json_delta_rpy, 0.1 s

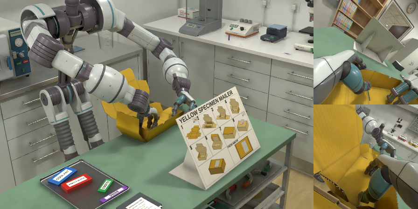R 620 -37 904, -16 -1 -99, -17 99 2, 69, tips 22 13 153, 30 100 155, 7 105 154. L 669 154 923, 14 -91 -39, -99 -17 3, 32, tips 21 -33 153, 30 -88 155, 6 -83 154. Base. Camera 1962 -1328 1905, -63 65 -42, 72 69 -2

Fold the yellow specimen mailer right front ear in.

{"right": {"grip": 0.57, "thumb": {"thumb_x": 0.0, "thumb_y": -1.5, "thumb_z": 0.1}, "index": {"index_x": 0.0, "index_y": 1.5, "index_z": 0.0}}, "left": {"grip": 0.35}}
